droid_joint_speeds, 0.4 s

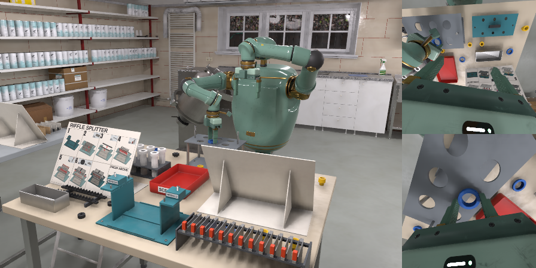R joints 94 15 -96 91 -122 101 -110, 457 -25 157, 0 0 -100, 42 91 0, 48. L joints 132 34 -100 98 162 -119 104, 423 147 408, 0 0 -100, 0 100 0, 110. Torso joints 387. Base. Camera 1751 1053 663, -72 -64 -27, -67 74 1

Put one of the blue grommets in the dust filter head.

[-0.01, 0.00, -0.01, 0.00, -0.02, -0.02, 0.01, 0.61, 0.00, 0.00, 0.00, 0.00, 0.00, 0.00, 0.00, 0.00, 0.000, 0.000, 0.000, 0.000]
